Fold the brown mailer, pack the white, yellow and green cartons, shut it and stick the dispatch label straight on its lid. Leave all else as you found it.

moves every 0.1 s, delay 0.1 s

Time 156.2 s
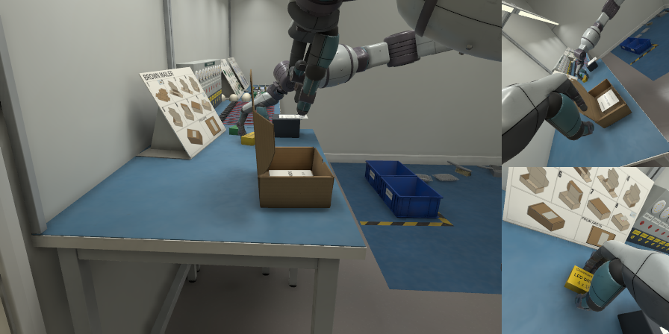C519 R503576562496600492414500550054t522521653i529595655m506596654e640499581 L521518397487597521499521402016t522467653i523416655m508446593e620501316

hold
Rt500504500m500499500
Rt500511498i500493499m500498499
Rt501512498i500493499m500497499
Rt500505499i500496499m500499499
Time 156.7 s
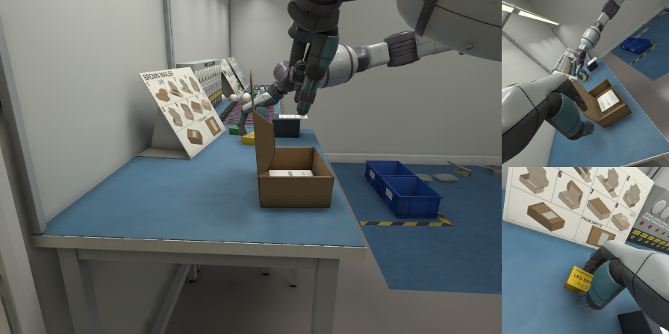C519 R503577562496600492414501550044t522527653i529591655m506592654e640499581 L521518397487597521499521402016t522467653i523416655m508446593e620501316

Rt501511498i500491498m500497499
Rt502521495i500485496m500493498
Rt502523494
Rt502526493i500482496m500490498
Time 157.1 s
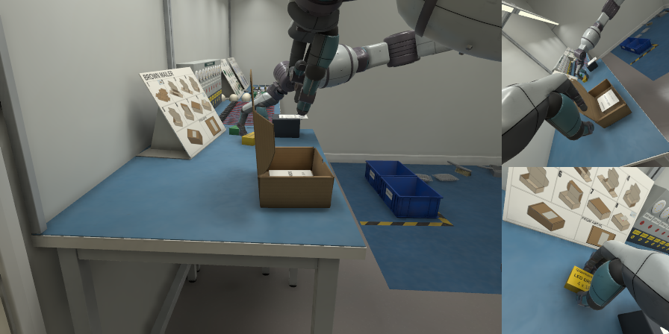C519 R503577562496600492414501550043t522528653i530590654m506591654e640499581 L521518397487597521499521402016t522467653i523416655m508446593e620501316

Rt502526494
hold
hold
hold
R500482500
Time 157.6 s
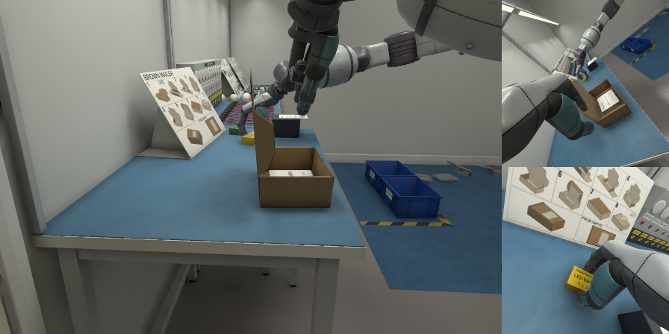C519 R503577562496600492414501550042t522528653i530590654m506591654e640499581 L521518397487597521499521402016t522467653i523416655m508446593e620501316

R500465498500499500500
R503457492500496500500e504481509
R507466482500492500500e505483509
R509477474500487500500
